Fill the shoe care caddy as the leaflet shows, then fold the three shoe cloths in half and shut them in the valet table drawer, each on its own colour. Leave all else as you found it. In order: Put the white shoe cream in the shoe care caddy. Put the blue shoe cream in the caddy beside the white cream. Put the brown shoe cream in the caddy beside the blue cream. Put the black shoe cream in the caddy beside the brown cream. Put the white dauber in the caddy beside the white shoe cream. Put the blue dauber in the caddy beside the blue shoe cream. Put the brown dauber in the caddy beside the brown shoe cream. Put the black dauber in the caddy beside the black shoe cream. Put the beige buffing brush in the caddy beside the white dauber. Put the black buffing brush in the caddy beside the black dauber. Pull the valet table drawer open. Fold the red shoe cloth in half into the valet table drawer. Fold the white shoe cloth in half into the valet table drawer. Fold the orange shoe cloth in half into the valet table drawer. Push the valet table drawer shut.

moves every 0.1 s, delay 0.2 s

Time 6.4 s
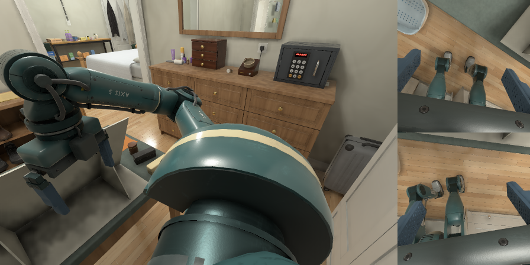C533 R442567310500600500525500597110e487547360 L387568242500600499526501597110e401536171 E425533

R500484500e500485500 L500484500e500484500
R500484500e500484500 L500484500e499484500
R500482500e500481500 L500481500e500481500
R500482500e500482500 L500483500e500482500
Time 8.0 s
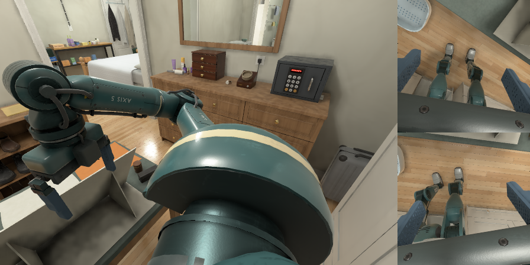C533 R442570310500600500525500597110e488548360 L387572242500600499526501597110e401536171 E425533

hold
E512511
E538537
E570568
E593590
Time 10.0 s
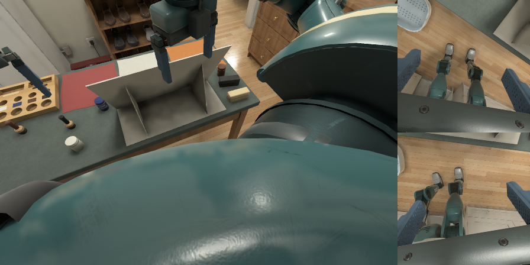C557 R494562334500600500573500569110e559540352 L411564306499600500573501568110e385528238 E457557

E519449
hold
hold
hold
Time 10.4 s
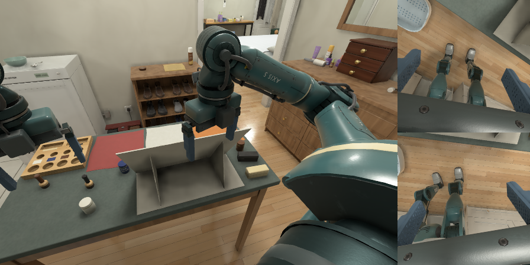C537 R507568328500600500581500559110e573546338 L420570310499600500581501559110e386535246 E464537

hold
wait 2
B500499498
B501495489
B503488474
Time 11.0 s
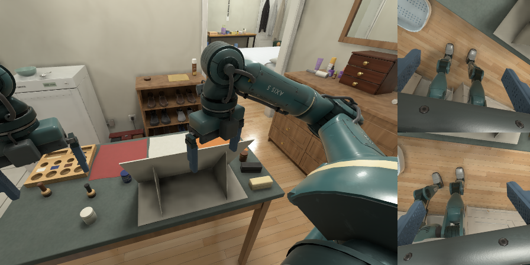C535 R508569328500600500581500558110e574547337 L421570311499600500582501558110e387535247 E465535

B505481457
B507475445
B507471437
B507470435
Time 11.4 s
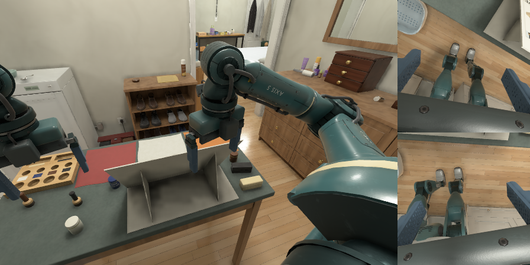C535 R508569328500600500581500558110e575547337 L421570311500600500582500558110e387535247 E465535

B507472437
B506476447
B504482460
B502490476
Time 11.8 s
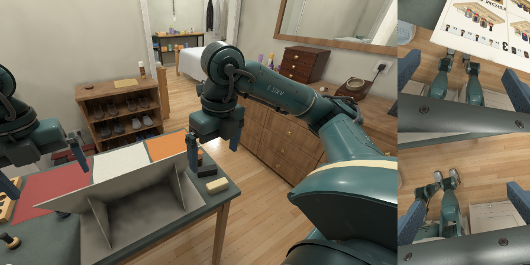C535 R508569328500600500581500558110e574547337 L421570311499600499582501558110e386535247 E465535

hold
B500499500
B500498501
B500495500
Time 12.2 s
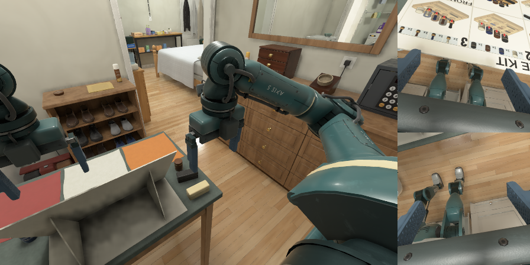C535 R507569328500600500581500558110e574547337 L421570311499600499582501558110e386535247 E465535

B500493500
B500491500
B500490500
B501489500
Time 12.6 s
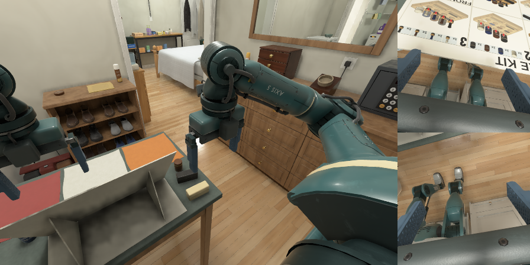C535 R508569328500600500581500558110e574547337 L421570311499600500582501558110e387535247 E465535

B501487500
B500485500
B499483500
B500482500
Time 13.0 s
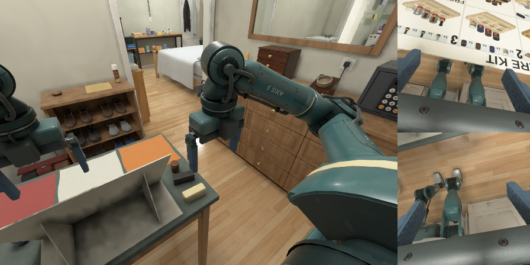C535 R508569328500600500581500558110e574547337 L421570311499600500582501558110e387535247 E465535

B500480500
B500479500
B500477500
B500476500
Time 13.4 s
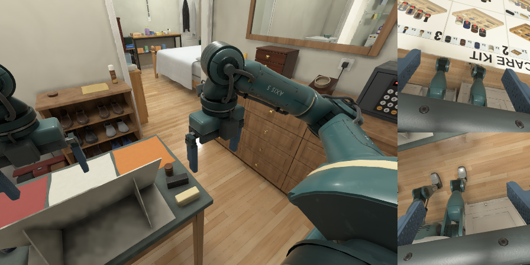C535 R508569328500600500581500558110e574547337 L421570311499600500582501558110e387535247 E465535

B500475500
B500474500
B500472500
B500470500
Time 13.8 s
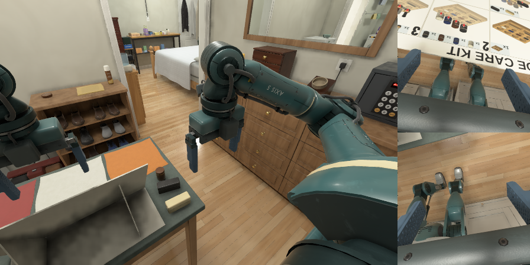C535 R508569328500600500581500558110e574547337 L421570311499600500582501558110e387535247 E465535

B500469500
B500468500
B500467500
B500467500
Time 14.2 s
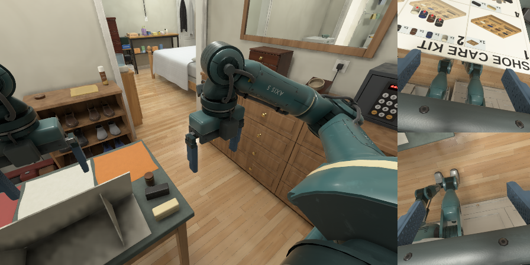C535 R508569328500600500581500558110e574547337 L421570311499600500582501558110e387535247 E465535

B500466501
B500465501
B500464500
B500463500
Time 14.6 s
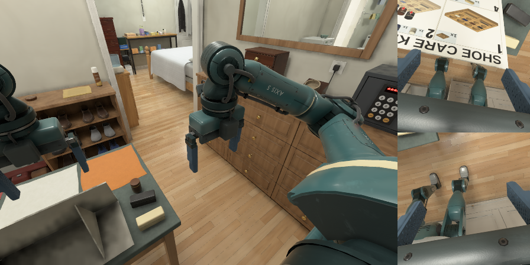C535 R508569328500600500581500558110e574547337 L421570311499600500582501558110e387535247 E465535

B500462500
B500461500
B500461500
B500461500
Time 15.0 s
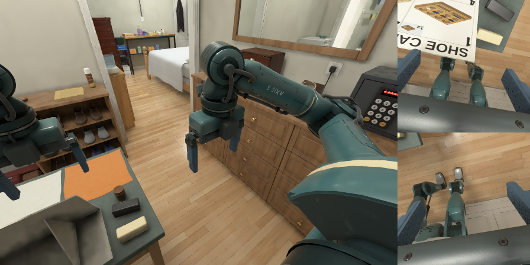C535 R508569328500600500581500558110e574547337 L421570311499600500582501558110e387535247 E465535

B500460500
B500460500
B500459500
B500460500
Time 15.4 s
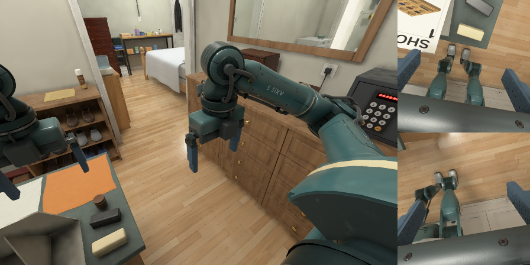C535 R508569328500600500581500558110e574547337 L421570311499600500582501558110e387535247 E465535

B500460500
B500460500
B500459500
B500459500
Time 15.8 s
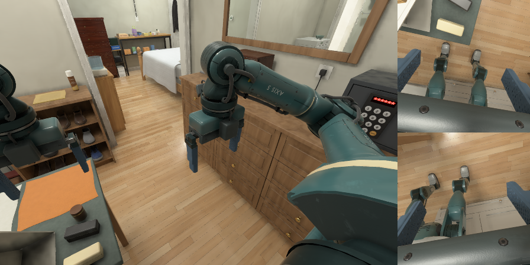C535 R508569328500600500581500558110e574547337 L421570311499600500582501558110e387535247 E465535

B500459500
B500460500
B500460501
B500461501
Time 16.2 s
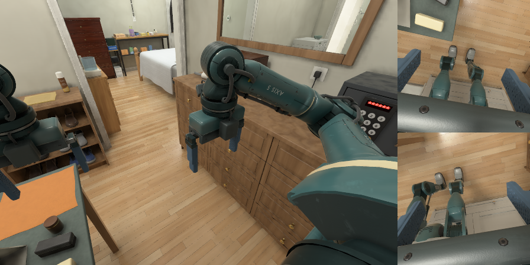C535 R508569328500600500581500558110e574547337 L421570311499600500582501558110e386535247 E465535

B500462500
B500463500
B500463500
B500463500
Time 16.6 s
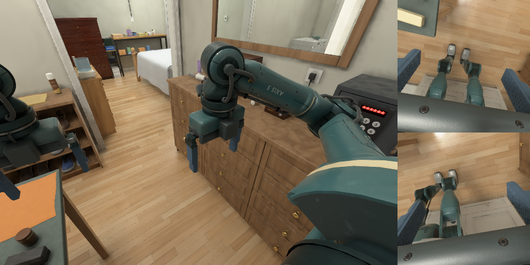C535 R508569328500600500581500558110e574547337 L421570311499600500582501558110e387535247 E465535

B500464500
B500465500
B500466500
B500467500
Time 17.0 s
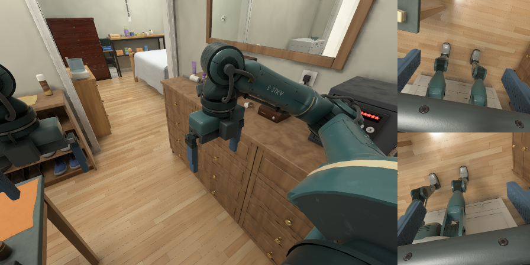C535 R508569328500600500581500558110e574547337 L421570311499600500582501558110e386535247 E465535

B500468500
B500469500
B500470500
B500471500
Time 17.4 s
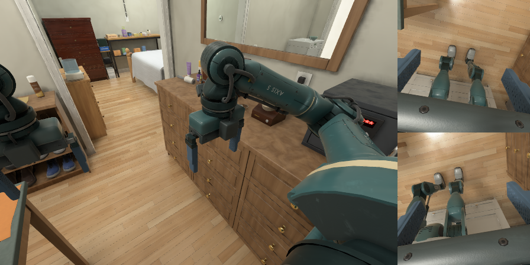C535 R508569328500600500581500558110e574547337 L421570311499600500582501558110e387535247 E465535

B500472500
B500474500
B500476500
B500477500
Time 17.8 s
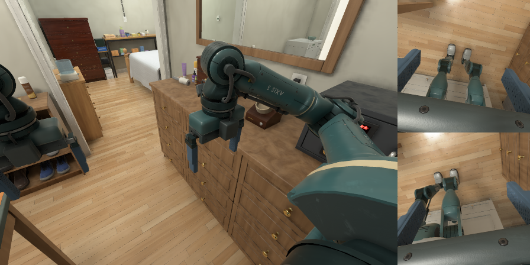C535 R508569328500600500581500558110e574547337 L421570311499600500582501558110e387535247 E465535

B500478500
B500480500
B500481500
B500482500
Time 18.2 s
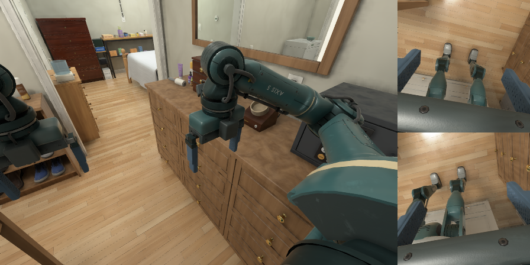C535 R508569328500600500581500558110e574547337 L421570311499600500582501558110e387535247 E465535

B500484500
B500486500
B500488501
B500490501
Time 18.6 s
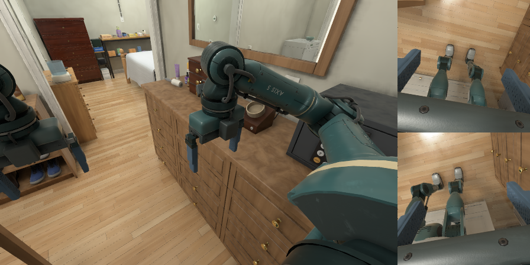C535 R508569328500600500581500558110e574547337 L421570311499600500582501558110e386535247 E465535

B500491500
B500493499
B500494500
B500496500
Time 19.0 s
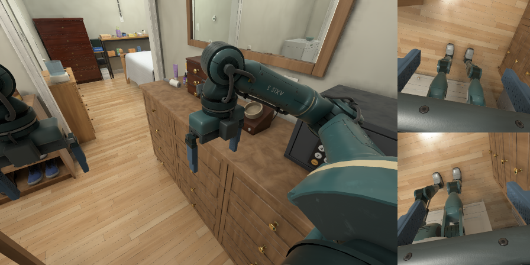C535 R508569328500600500581500558110e574547337 L421570311499600500582501558110e387535247 E465535

hold
hold
hold
E507500
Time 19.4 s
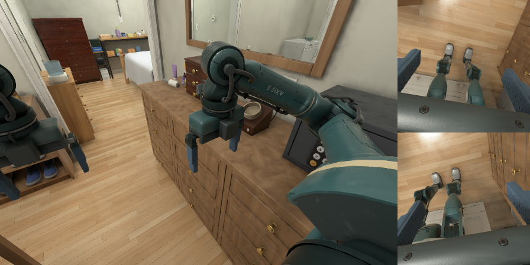C535 R508569328500600500581500558110e574547337 L421570311499600500582501558110e387535247 E465535

E529500
E561500
E594500
E616500
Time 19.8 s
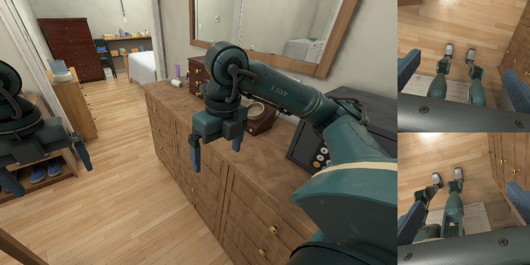C535 R511569327500600500583500555110e578547334 L424570314499600500584501555110e387535251 E467535

E624500
E612500
E586500
hold
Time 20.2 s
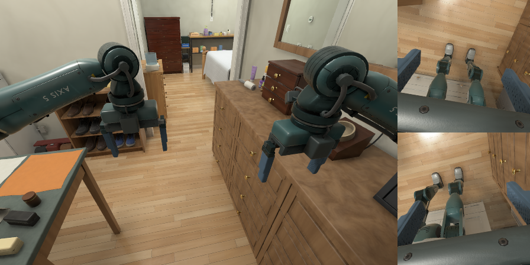C535 R552569312500600500599500513110e616547289 L468570337499600500599501513110e408535297 E493535

hold
hold
hold
hold
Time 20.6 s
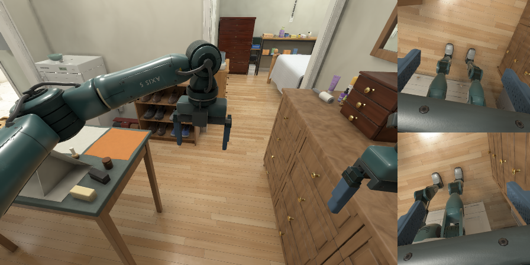C535 R574569293500600500599500484110e628547253 L500570342499600500599501484110e431535320 E510535

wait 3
B503500500
B507500500
B512500500
B517500500
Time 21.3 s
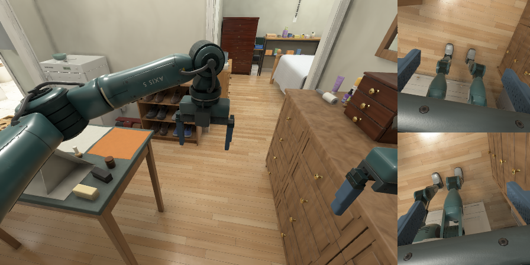C535 R574569292500600500599500484110e628547252 L501570342499600500599501483110e432535321 E510535

B521500500
B525500500
B530500500
B534499500
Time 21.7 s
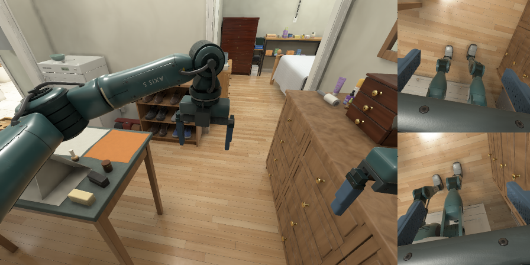C535 R574569292500600500599500484110e628547252 L501570342499600500599501483110e432535321 E510535

B538499501
B541500501
B545500500
B548500500
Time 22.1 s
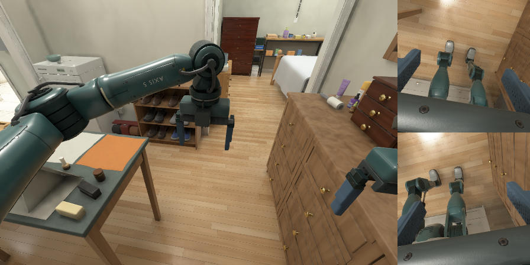C535 R574569292500600500599500484110e628547252 L501570342499600500599501483110e432535321 E510535

B552500500
B555500501
B559500501
B561500500
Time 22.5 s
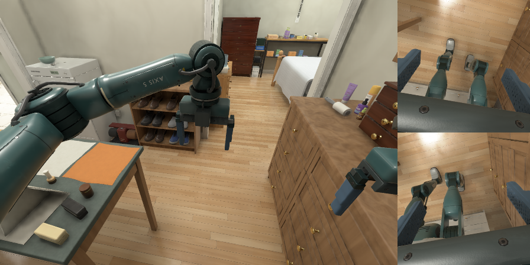C535 R574569292500600500599500484110e628547252 L501570342499600500599501483110e432535321 E510535

B564499500
B566499500
B568500501
B569500501
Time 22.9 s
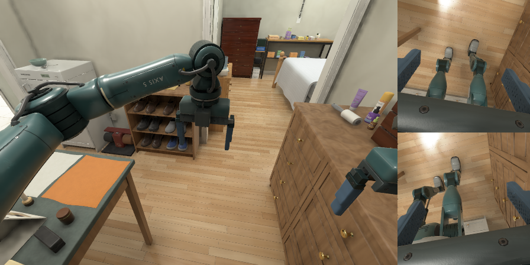C535 R574569292500600500599500484110e628547252 L501570342499600500599501483110e432535321 E510535

B570500501
B572500500
B573500500
B573499500
